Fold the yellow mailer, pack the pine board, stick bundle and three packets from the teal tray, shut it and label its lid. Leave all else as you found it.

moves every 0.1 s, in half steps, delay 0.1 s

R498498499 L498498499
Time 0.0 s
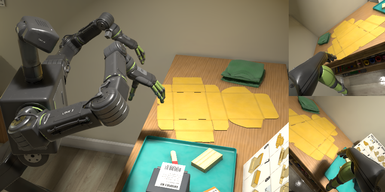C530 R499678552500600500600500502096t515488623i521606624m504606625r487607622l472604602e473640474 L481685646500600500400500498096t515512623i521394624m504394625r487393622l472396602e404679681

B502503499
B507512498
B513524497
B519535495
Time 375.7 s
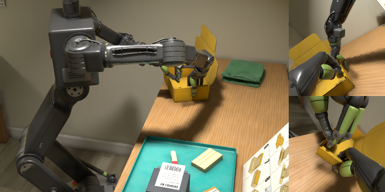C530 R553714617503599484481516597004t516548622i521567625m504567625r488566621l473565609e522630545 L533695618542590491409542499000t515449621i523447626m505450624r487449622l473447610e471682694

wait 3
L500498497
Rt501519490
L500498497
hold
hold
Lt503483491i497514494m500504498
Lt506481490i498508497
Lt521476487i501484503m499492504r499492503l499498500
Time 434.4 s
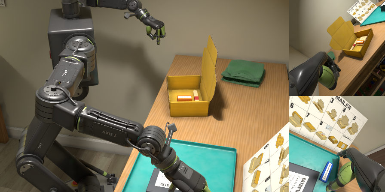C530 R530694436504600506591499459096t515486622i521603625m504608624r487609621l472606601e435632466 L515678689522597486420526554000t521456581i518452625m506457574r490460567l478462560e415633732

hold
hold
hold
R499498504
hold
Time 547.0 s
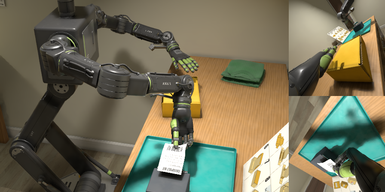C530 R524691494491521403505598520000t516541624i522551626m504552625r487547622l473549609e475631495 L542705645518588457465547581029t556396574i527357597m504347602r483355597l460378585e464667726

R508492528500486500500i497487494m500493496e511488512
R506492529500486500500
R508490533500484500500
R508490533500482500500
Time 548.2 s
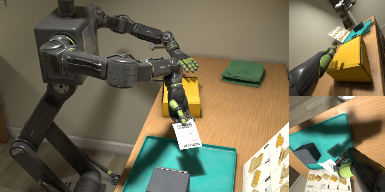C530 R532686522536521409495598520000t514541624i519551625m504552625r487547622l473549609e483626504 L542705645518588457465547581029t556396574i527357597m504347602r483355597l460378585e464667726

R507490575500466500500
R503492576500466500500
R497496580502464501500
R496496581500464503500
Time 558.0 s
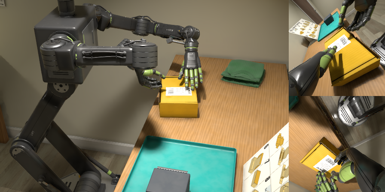C530 R515690608593534511465593507030t515524624i521569625m504570625r487570622l472572609e497627537 L547705636500600500503500600027t556396574i527356597m500352607r483355597l460378585e491663707

R487468481500502500500i500503500e494472482 L468510512480498501500m504495495
R491472477499504502500t500493500i500507500m500507500r500507500l500507500 L472516511482498500500
R496472470499508502500 L479518506484498500500m502497497
R499472465497512503500t500491500i500509500m500509500r500509500l501507500 L487518502492500501500
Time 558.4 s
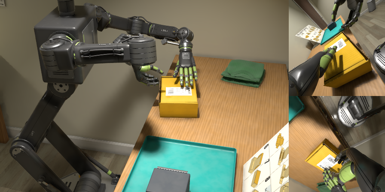C530 R512683603593535508465593508044t515518624i521576625m504577625r487577622l472579609e496622533 L541709639500599484502516599029t556396574i527356597m504347603r483355597l460378585e484666713

R498472459496514505500l501504500 L493524499
R498474453496514505500t501490500i500510500m500509500r500509500l500509500 L497524497
R499476449497514503500m500507500r500507500l500505500 L497520497
R497478445496516502500t500491500i500509500m500509500r500509500l500509498 L497514497500500500500r500499499
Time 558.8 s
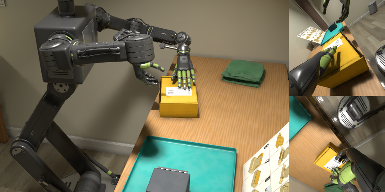C530 R512678593592538498462592509063t515508624i521587625m504586625r487587622l472588609e493618525 L540713639499598482502518598031t556396574i527356597m504344599r483354596l460378585e483668712

R498480441495516503500t500492500i500507500m500507500r500507500l500507498
R498484441496514505500t500491500i500508500m500509500r500509500l500507498 L497500497m500503504r499500500
R500488439496512505500t500493500i500506500r500507500l500505498 L497484497m500504505r499501501
R500490442497512503500t500492500i500508500m500508500r500508500l500506497 L497474495
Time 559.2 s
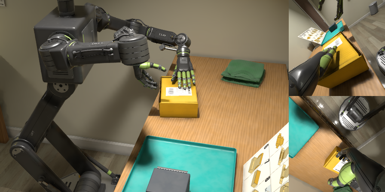C530 R512674580590541487460591510083t515498624i521596625m504596625r487597622l472596607e488615516 L540713639499598481502519598030t556396574i527356597m504345601r482354597l460378585e482668712

R499490446497512503500i500505500 L498472487r500499499
R498492453496510502500t500494499i500503500m501506500r500506500l500505497 L498480477m501500500
R500494457496508502500i500503499 L495494466m500499499r500498498
R500496460499506502500t500496499i500505499m500505500r500505500l499505497 L495510469r500499499
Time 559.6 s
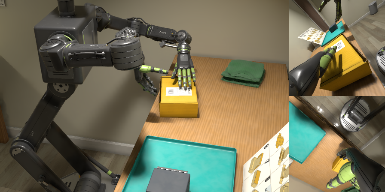C530 R512673569588542479459591511096t515490624i521602625m504603625r487604622l473600605e483615508 L540709634499598483502517598029t556396574i527356597m505347603r482353596l460378585e485667711

R500498463499506502500 L497520485
R499500473 L498522496
R498500487500502500500 L497518500
R497498497500502500500 L496514502
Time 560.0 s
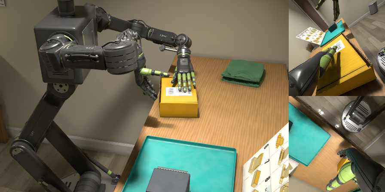C530 R513673563587543476459590512096t515488623i521606624m504606625r487607622l472601604e479615503 L540713632499598482502518598031t556396574i527356596m505344599r482353595l460378585e485669710

Lm500503503
R500498500 L497498500m500504504r501502502
L498482499m500505505
L497474495r501501501
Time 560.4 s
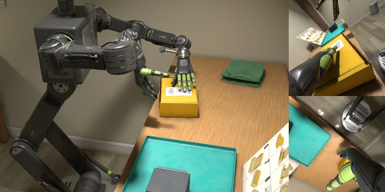C530 R513673563587543476459590512096t515488623i521606624m504606625r487607622l472601604e480615503 L540713632499598481502519598031t556396574i527356596m504345599r482354596l460378585e485669710

L496472489m500502503r500501501
L496482478m500499500
L496496465m500499499
L498512469
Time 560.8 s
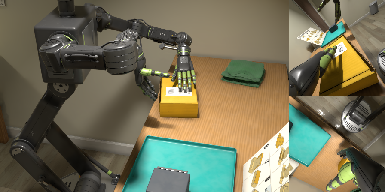C530 R513673563587543476459590512096t515488623i521606624m504606625r487607622l472601604e480615503 L540709629499599483502517598029t556396574i527356597m504347603r483355598l460378585e487668708

L500522484
L500524497
L497518500
L496514502m500501502
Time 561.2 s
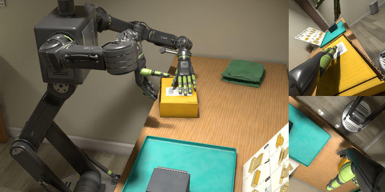C530 R513673563587543476459590512096t515488623i521606624m504606625r487607622l472601604e480615503 L540713626499598482502518598031t556396574i527356597m505345599r483354597l460378585e487670706

Li500500499m500501502
Lm500503504
Li500501501m500505506
L496506499r500503503
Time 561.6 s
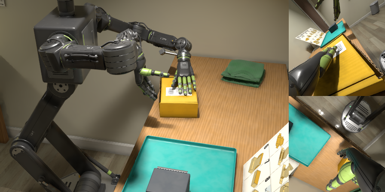C530 R513673563587543476459590512096t515488623i521606624m504606625r487607622l472601604e480615503 L540714626500598481502519598032t556396574i527355595m505344598r482353595l460378585e486671706

Li500502502r500503504
Li500502502m499505506r500503504
L497498500m500506507r500503504
L497484500i501502503r500503503
L490476499i501501501m500506507r500502502
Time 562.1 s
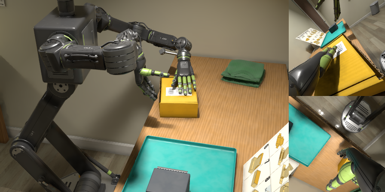C530 R513673563587543476459590512096t515488623i521606624m504606625r487607622l472601604e480615503 L540712625499598482502518598028t556396574i527358598m504348603r482357599l460378585e487670706

L479474500i500499500
L462478501m499500500r500499499
L446488504m500497496r500499498
L442498503i500499499
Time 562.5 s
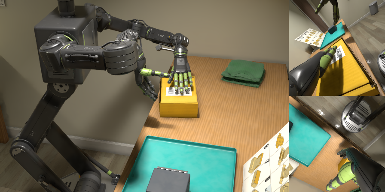C530 R513673563587543476459590512096t515488623i521606624m504606625r487607622l472601604e480615503 L531709626499599483502517599029t556396574i527356597m504348604r482356598l460378585e484668711

L450506499i500499498r500499499
L469514499m500499499
L486522498
L496524499i500499498
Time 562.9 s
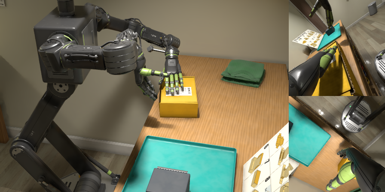C530 R513673563587543476459590512096t515488623i521606624m504606625r487607622l472601604e480615503 L525713626499599483502517598029t556396574i527358599m504346602r482355597l460378585e480669714

L498520499
L498514499i500499498
hold
L498500499m500503504
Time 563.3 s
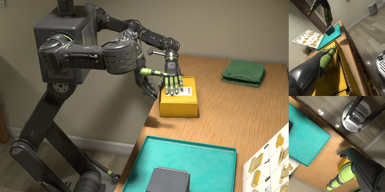C530 R513673563587543476459590512096t515488623i521606624m504606625r487607622l472601604e480615503 L525714626499598481502519598030t556396574i527357598m504345599r482354596l460378585e479670714

L498486499i500500498
L500476503i500499498m500503504r500502502
L499470510i500500499r500501501
L497478521i500501500m500500499
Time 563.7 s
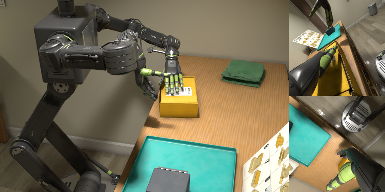C530 R513673563587543476459590512096t515488623i521606624m504606625r487607622l472601604e480615503 L526710627499598482502518598028t556396574i526359600m504348603r482356598l460378585e480668715

L498496533r500499499
L498510530i501496495
L500520516m500499499
L500524503
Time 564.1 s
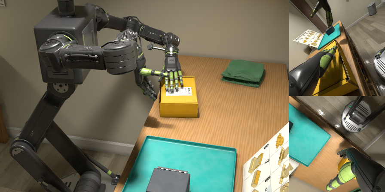C530 R513673563587543476459590512096t515488623i521606624m504606625r487607622l472601604e480615503 L526713633499598483502517598028t556396574i527359600m504347602r482355597l460378585e477667718

L497520497i500497496
L497514497i500498497
Li500498497
L497500497m500502503r500501501
